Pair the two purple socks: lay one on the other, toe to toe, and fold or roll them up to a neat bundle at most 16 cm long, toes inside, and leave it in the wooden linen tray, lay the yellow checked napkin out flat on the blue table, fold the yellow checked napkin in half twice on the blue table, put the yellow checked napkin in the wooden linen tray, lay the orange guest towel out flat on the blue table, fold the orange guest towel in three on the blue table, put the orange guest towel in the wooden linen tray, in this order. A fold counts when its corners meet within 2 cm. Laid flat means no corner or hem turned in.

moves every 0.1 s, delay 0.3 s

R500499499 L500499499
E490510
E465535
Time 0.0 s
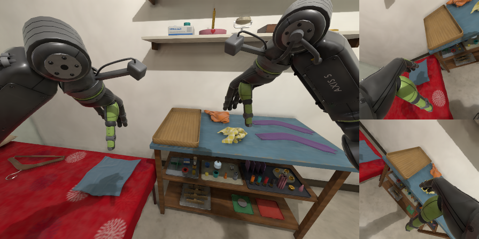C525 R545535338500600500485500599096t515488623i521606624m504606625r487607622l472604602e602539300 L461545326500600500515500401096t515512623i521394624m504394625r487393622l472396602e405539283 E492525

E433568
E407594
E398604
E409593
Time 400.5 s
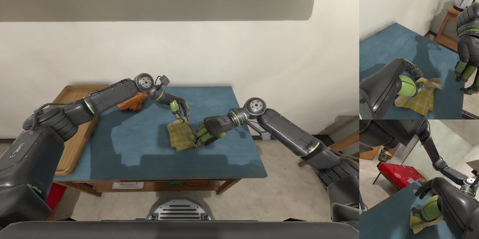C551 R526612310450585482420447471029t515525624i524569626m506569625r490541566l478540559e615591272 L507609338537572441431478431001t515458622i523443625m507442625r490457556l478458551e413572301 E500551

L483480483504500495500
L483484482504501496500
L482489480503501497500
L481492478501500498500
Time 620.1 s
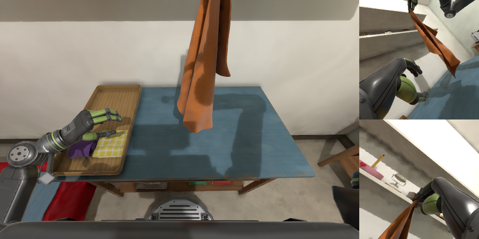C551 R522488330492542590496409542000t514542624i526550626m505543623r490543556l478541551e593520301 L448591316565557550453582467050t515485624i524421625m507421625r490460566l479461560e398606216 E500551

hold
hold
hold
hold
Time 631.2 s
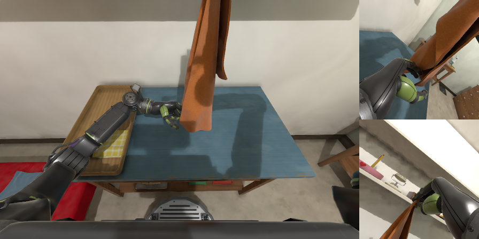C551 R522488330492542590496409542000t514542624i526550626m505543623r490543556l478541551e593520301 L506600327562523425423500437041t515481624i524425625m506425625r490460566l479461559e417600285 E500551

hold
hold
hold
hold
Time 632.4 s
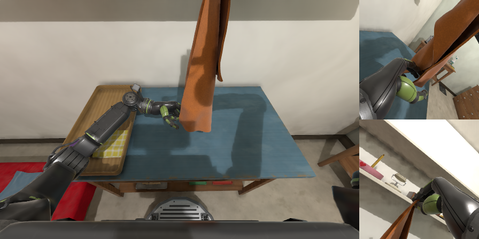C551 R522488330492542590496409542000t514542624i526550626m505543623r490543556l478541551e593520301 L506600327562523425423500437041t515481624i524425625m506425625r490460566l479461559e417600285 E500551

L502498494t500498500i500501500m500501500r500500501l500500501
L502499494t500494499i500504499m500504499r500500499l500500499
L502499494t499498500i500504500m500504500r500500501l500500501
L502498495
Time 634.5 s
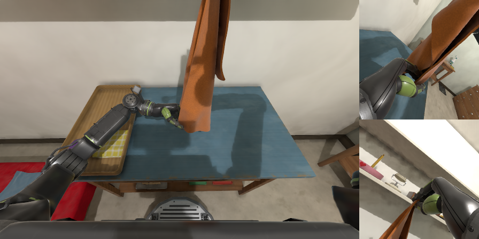C551 R522488330492542590496409542000t514542624i526550626m505543623r490543556l478541551e593520301 L508600323562523425423500437003t515462624i524444625m506444625r490460566l479461559e416601283 E500551

Lt500497499i499507498m500507499
Lt500493498i499504499m500504498
Lt501484495i498507498m499507496r500500499l500500499
Lt501476492i497510496m499510494r500500497l500500497
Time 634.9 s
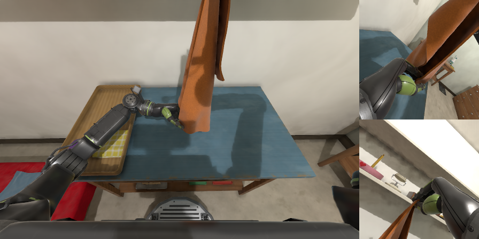C551 R522488330492542590496409542000t514542624i526550626m505543623r490543556l478541551e593520301 L508600323562523425423500437001t515463626i525447626m507447627r490460566l479461559e416601283 E500551

Lt502473489i496513495m498512493
Li496512495r500500497
Lr500500497l501499498
Ll501499498
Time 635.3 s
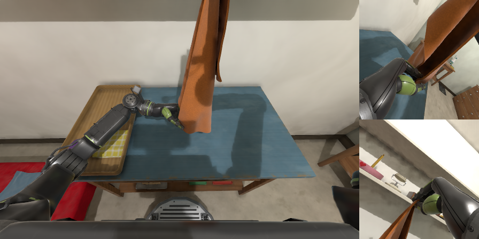C551 R522488330492542590496409542000t514542624i526550626m505543623r490543556l478541551e593520301 L508600323562523425423500437000t515463626i525449626m506447627r490460564l479461557e416601283 E500551

Lt502475490m502510495r500500497l501499498
Lr500499497l500500498
Ll500500498
Lr500499497l500500498
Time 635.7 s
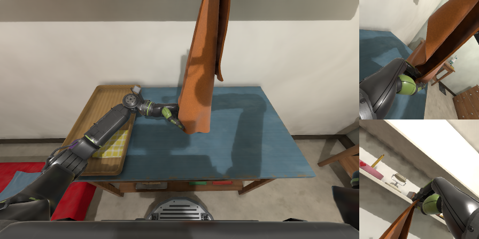C551 R522488330492542590496409542000t514542624i526550626m505543623r490543556l478541551e593520301 L508600323562523425423500437000t516461625i525448626m503450625r490460561l479460555e416601283 E500551

Ll500499498
Lr500499498
hold
Lr499498499l500499499
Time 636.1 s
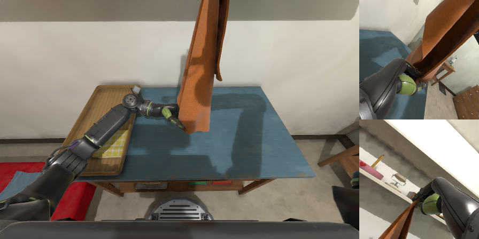C551 R522488330492542590496409542000t514542624i526550626m505543623r490543556l478541551e593520301 L508600323562523425423500437000t516461625i525448626m505450625r490459558l479460552e416601283 E500551

hold
hold
hold
hold
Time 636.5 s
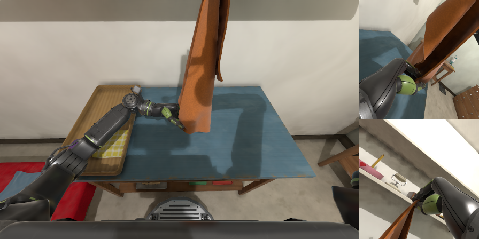C551 R522488330492542590496409542000t514542624i526550626m505543623r490543556l478541551e593520301 L508600323562523425423500437000t516461625i525448626m505450625r490458556l478458551e416601283 E500551

hold
hold
hold
hold
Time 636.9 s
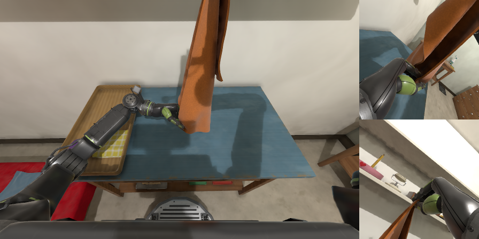C551 R522488330492542590496409542000t514542624i526550626m505543623r490543556l478541551e593520301 L508600323562523425423500437000t516461625i525448626m505450625r490457556l478458551e416601283 E500551

R504499499499500500500 L495496499502499501500e492494500
R507499499 L490492499504497503500
R509499498499500500500 L487490499506495504500
R510499499498500500500 L486489499506495504500
R512499500498500500500 L484488500506495504500
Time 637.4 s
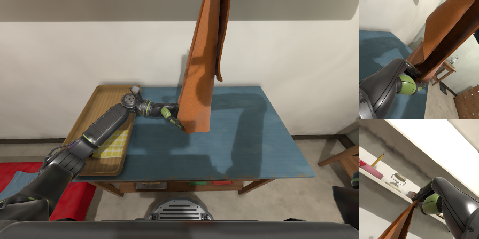C551 R524489330492543590496410543000t514542624i526550626m505543623r490543556l478541551e594521300 L505599324563526427424500435000t516461625i525448626m505450625r490457556l478458551e413599283 E500551

R513499500498500500500 L484486500507494504500
R514500500498499499500 L484484500507494504500
R514500500498499499500 L483484500507494505500
R515500501497500500500e514504492 L482484501508493505500
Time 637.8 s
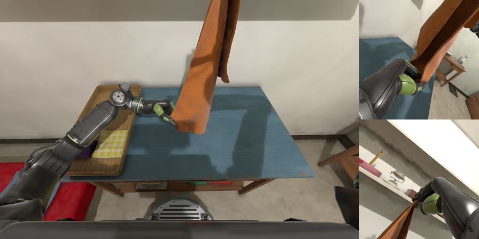C551 R529489330492546588495411546000t514542624i526550626m505543623r490543556l478541551e598523299 L498594324567538436430503428000t516461625i525448626m505449626r490457556l478458551e405596280 E500551

R515500501497500500500 L482485501508492505500
R516501501497500500500 L481485501508492506500
R516501502497500500500 L481483502509492506500
R517502502497500500500 L482482502509492506500
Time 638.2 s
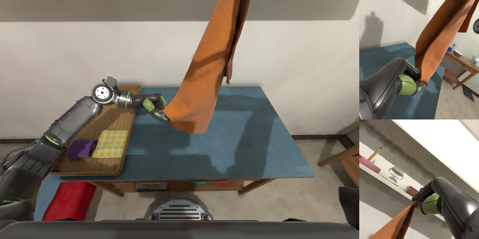C551 R536489331491550586495413550000t514542624i526550626m505543623r490543556l478541551e604525296 L490588325570550449439506421000t516461625i525448626m505449626r490457556l478458551e396590276 E500551

R518503502497500500500 L482480502509492506500
R518503503497499499500 L482479502510492507500
R518503503497499499500 L483477503510492507500
R518503503497500500500 L484476503510491507500
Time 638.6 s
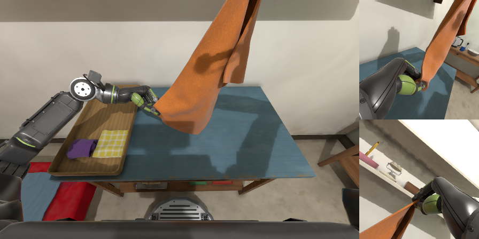C551 R543491333491554584494416554000t514542624i526550626m505543623r490543556l478541551e610528292 L482581327570563466448512416000t516460625i525448626m505449626r490457556l478458551e388582272 E500551

R518504504497500500500 L485475504510491507500
R519506505497500500500 L487476505510491507500
R520509506497500500500 L488477506510491507500
R520515508497499500500 L491482507510491507500
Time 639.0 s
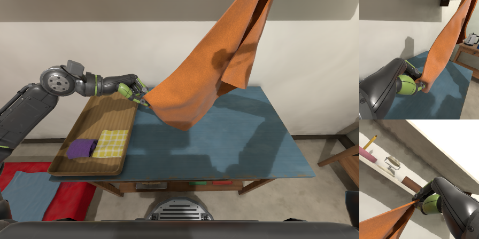C551 R550493335491558581493418557000t514542624i526550626m505543623r490543556l478541551e616532289 L475571330565574485458520412000t516460625i525448626m505449626r490457556l478458551e383574269 E500551

R521521510497499500500e519519480 L493487509510491507500
R521527512497500499500 L495491512510491507500
R520530513497500499500 L497493513510491507500
R518532513497499500500 L498495513510492506500
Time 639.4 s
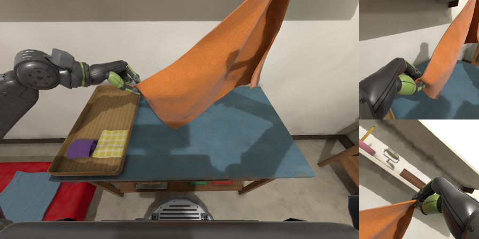C551 R559502339491562578493421561000t514542624i526550626m505543623r490543556l478541551e623540282 L471565335558581505467529410000t516460625i525448626m505449626r490457556l478458551e381569269 E500551

R517532513497499500500 L498496514510492506500
R515531513497500500500 L497495514510491507500
R513530513497500500500 L497493513510491507500
R511529513497500499500 L497491513510492506500
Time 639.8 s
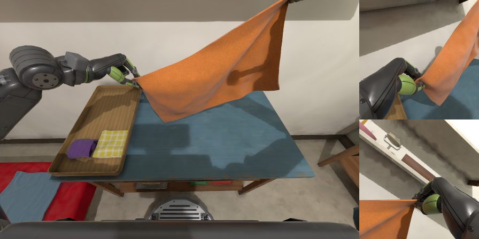C551 R566514345490565575491424564000t514542624i526550626m505543623r490543556l478541551e630549272 L469563341549584522474538411000t516460625i525448626m505449626r490457556l478458551e382568272 E500551

R510528513497500499500 L497490513510492506500
R508526512497500500500 L497490513509492506500
R507525512497500500500 L497491512508492506500
R506525512498500500500 L497492512508493505500
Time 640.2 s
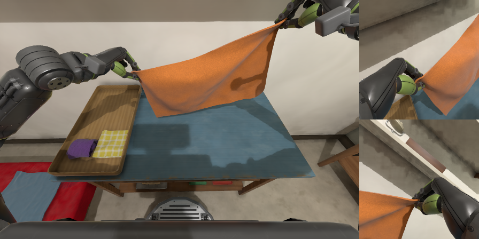C551 R572529352491569572491428568000t514542624i526550626m505543623r490543556l478541551e633553265 L467560349535584542482550415000t516460625i525448626m505449626r490457556l478458551e385569276 E500551

R506525512498499500500 L498493512508493505500
R505524511498499499500 L498493512508493505500
R504522511498500499500e501503498 L499493511507494505500
R503521511498500500500 L499494511506494505500e508499510
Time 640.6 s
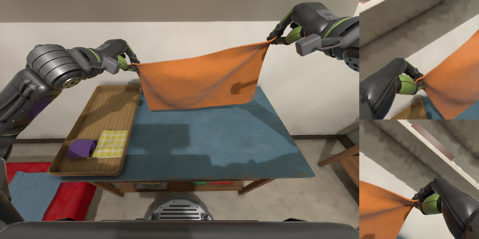C551 R574539357490571570490430571000t514542624i526550626m505543623r490543556l478541551e634556262 L466557355525581553486557419000t516460625i525448626m505449626r490457556l478458551e389569281 E500551

R502519510498500500500 L500495510506494504500
R501517509 L500494509506495503500
R500516507499500500500 L500497507505496503500
R500509503499500500500 L500497504
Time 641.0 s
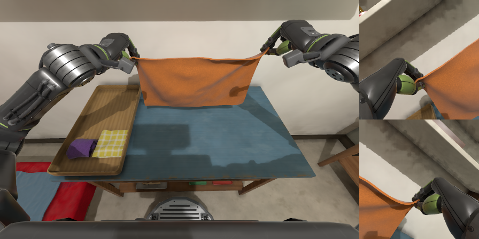C551 R576549362491574567490432573000t514542624i526550626m505543623r490543556l478541551e634557261 L465554360514577562489564424000t516460625i525448626m505449626r490457556l478458551e393569285 E500551

L500498500
L499498499501500500500
hold
hold
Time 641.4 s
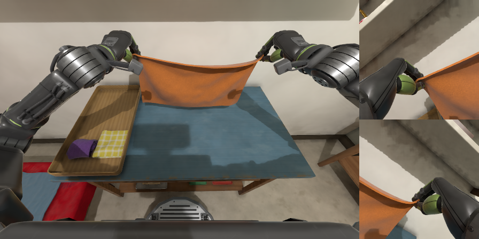C551 R576554364491574566489433574000t514542624i526550626m505543623r490543556l478541551e633559261 L466554363510574566490567426000t516460625i525448626m505449626r490457556l478458551e395570287 E500551

hold
hold
R499498499 L498499498
R497498499 L498500498
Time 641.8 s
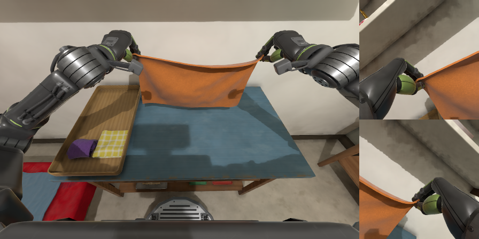C551 R576554364491574566489433574000t514542624i526550626m505543623r490543556l478541551e633559261 L466554363510574567490567427000t516460625i525448626m505449626r490457556l478458551e395570287 E500551

hold
R499498499 L499499499
hold
hold
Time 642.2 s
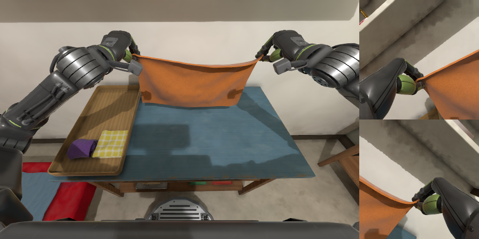C551 R575554364491574566489433574000t514542624i526550626m505543623r490543556l478541551e633559262 L465554363510574567490567427000t516460625i525448626m505449626r490457556l478458551e394570287 E500551

hold
hold
hold
hold
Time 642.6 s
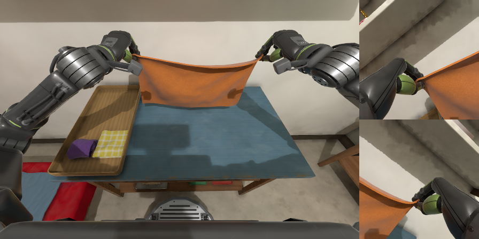C551 R575554364491574566489433574000t514542624i526550626m505543623r490543556l478541551e633559262 L465554363510574567490567427000t516460625i525448626m505449626r490457556l478458551e394570287 E500551

hold
hold
hold
hold
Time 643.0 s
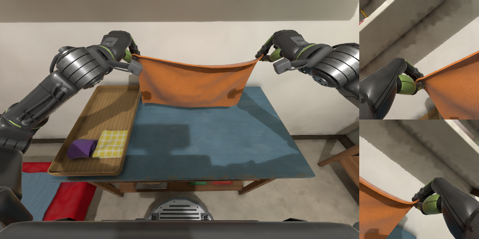C551 R575554364491574566489433574000t514542624i526550626m505543623r490543556l478541551e633559262 L465554363510574567490567427000t516460625i525448626m505449626r490457556l478458551e394570287 E500551

hold
hold
hold
hold
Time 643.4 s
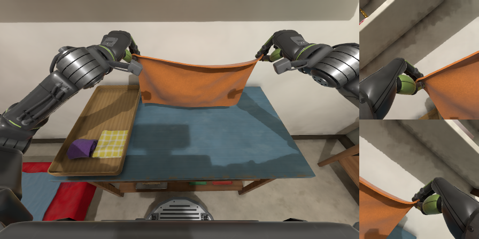C551 R575554364491574566489433574000t514542624i526550626m505543623r490543556l478541551e633559262 L465554363510574567490567427000t516460625i525448626m505449626r490457556l478458551e394570287 E500551

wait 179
R499499499 L499500499
Re500498499 Le499496498
R499500498e500493497 Le498493496
Re501489496 L499499499500500500500e498492495
Re501488496 Le498492494
R500499499e500487496 Le499491494
Re500487497 L500499499e499491494
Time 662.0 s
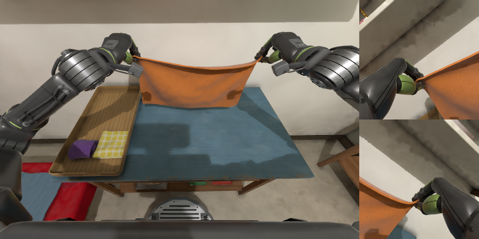C551 R575557364491574566489433574000t514542624i526550626m505543623r490543556l478541551e633560261 L465558363510574566490567427000t516460625i525448626m505449626r490457556l478458551e394572285 E500551

R499499499e500490498 L500498499e499493495
R499499499
Re500496500 Le500498498
L499499498
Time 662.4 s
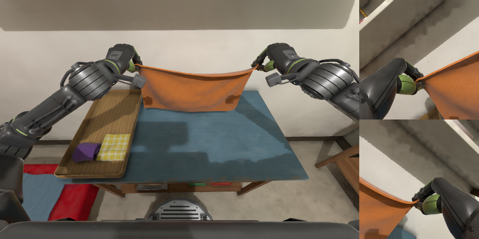C551 R575564364491574566489433574000t514542624i526550626m505543623r490543556l478541551e634562259 L465564363510574566490567426000t516460625i525448626m505449626r490457556l478458551e393575283 E500551

hold
hold
hold
hold
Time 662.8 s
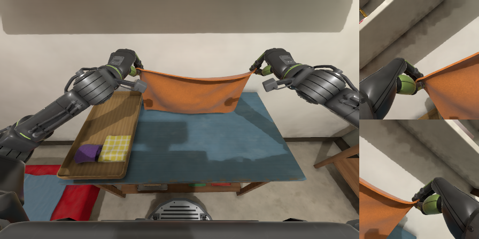C551 R575566364491574566489433574000t514542624i526550626m505543623r490543556l478541551e634563259 L465566363510574566490567426000t516460625i525448626m505449626r490457556l478458551e393576282 E500551

hold
R503501506 L502501507
R507503515 L505503515
R510505522 L508505522
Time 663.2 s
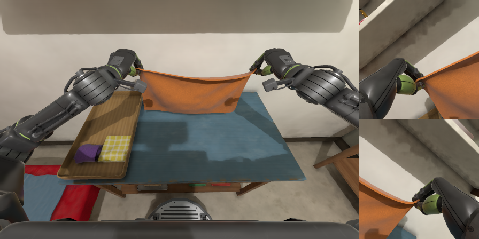C551 R575566364491574566489433574000t514542624i526550626m505543623r490543556l478541551e634563259 L465566363510574566490567426000t516460625i525448626m505449626r490457556l478458551e393576282 E500551

R512506526 L510506525
R513507527 L511507527
R513507527 L510507527
R512508525 L509508525
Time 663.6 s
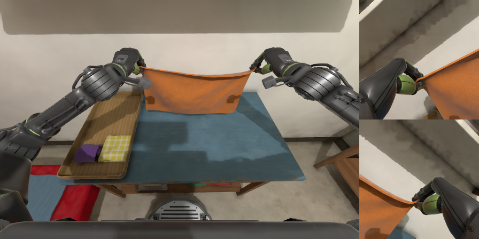C551 R579569373491575566489433574000t514542624i526550626m505543623r490543556l478541551e632565263 L468569372510574566490567426000t516460625i525448626m505449626r490457556l478458551e398578287 E500551

R510508522 L508509522e514502511
R508510516 L506511516
R505510509 L504511509
R502512498 L501514499
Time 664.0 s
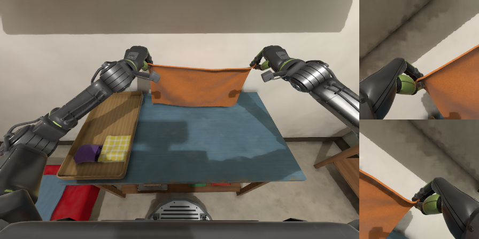C551 R585573384490575566489433574000t514542624i526550626m505543623r490543556l478541551e628567269 L473573383510575566489567426000t516460625i525448626m505449626r490457556l478458551e405579292 E500551

R501516489 L499516489
R500519480 L498518480
R500520474 L498520474
R500520471 L498520471
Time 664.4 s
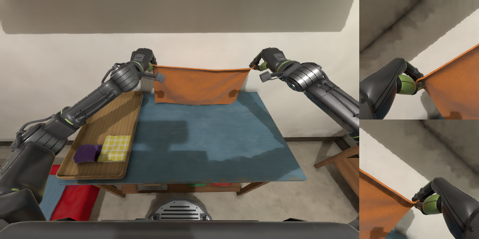C552 R586578386491575566489433574000t514542624i526550626m505543623r490543556l478541551e628570267 L474578385509574566490567426000t516460625i525448626m505449626r490457556l478458551e406583291 E500551

R499519470 L498519470e490510482
R499517471 L499517470
R499515471 L499516471
R499514470500499500500 L499515471500501500500
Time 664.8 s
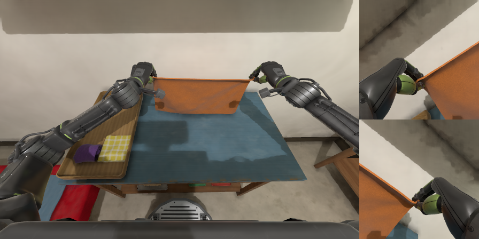C551 R587587375491574566490433573000t514542624i526550626m505543623r490543556l478541551e631572257 L474587374510574567490567427000t516460625i525448626m505449626r490457556l478458551e402589284 E500551

R499513469e508490477 L499513469
R499513469 L499512468e491506483
R499513468 L499513468
R500513468499499500500 L499513469500501500500
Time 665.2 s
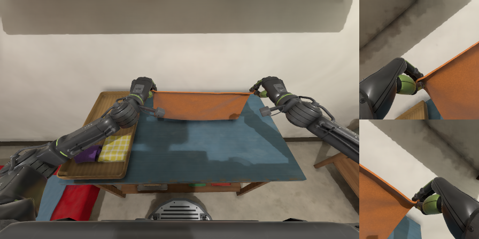C551 R587595361490574567489433573000t514542624i526550626m505543623r490543556l478541551e635570247 L474595360510574567489567427000t516460625i525448626m505449626r490457556l478458551e399593276 E500551

R500515469 L498515469
R500515470500500499500e505471491 L499515469
R500516470501500499500 L499516470
R499516470501499500500e501449517 L499517470501501500500
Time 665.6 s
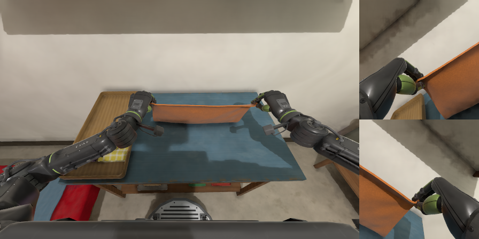C551 R587600349490574566488433573000t514542624i526550626m505543623r490543556l478541551e637563238 L474600348511574567488567427000t516460625i525448626m505449626r490457556l478458551e395596267 E500551

R497517470501498501500 L498518470e492504477
R499516470e498481509 L498518470501501499500
R500518470501500501500 L499519471
R500518471 L500518471502501500500
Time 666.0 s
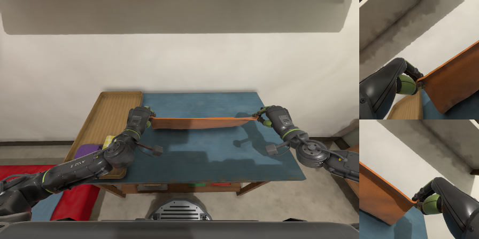C551 R587608337489573567487432572000t514542624i526550626m505543623r490543556l478541551e638545243 L474608335511573567488568428000t516460625i525448626m505449626r490457556l478458551e393600258 E500551

R500521472501500500500 L500520472
R500522473 L499522473501500500500e497505481
R500524473501499500500 L499524474501500500500
R500525473501500500500 L499525474501500500500
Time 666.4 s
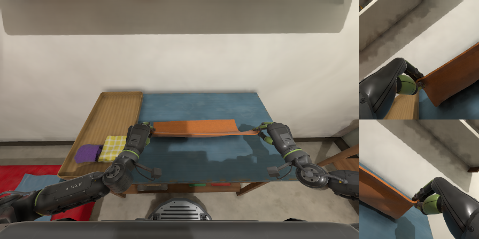C551 R586616324488572568488431571000t514542624i526550626m505543623r490543556l478541551e638546242 L474617323512572568487570429000t516460625i525448626m505449626r490457556l478458551e391601247 E500551

R499525474501500500500 L499525474502500499500
R499524476501500500500 L499525477
R500522479502500500500 L499522480501500500500
R500519484 L499518484501500500500
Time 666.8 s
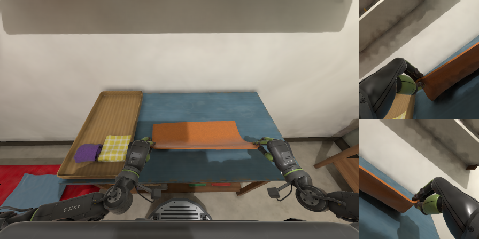C551 R587626313488571570488429570000t514542624i526550626m505543623r490543556l478541551e638554237 L474626311512571570488571431000t516460625i525448626m505449626r490457556l478458551e391602238 E500551

R499516486501500500500 L499516486501500499500
R499514488501500500500 L499515488501500499500
R499513490501500500500 L499513490502500500500
R500510492501500500500 L499511492e502501499
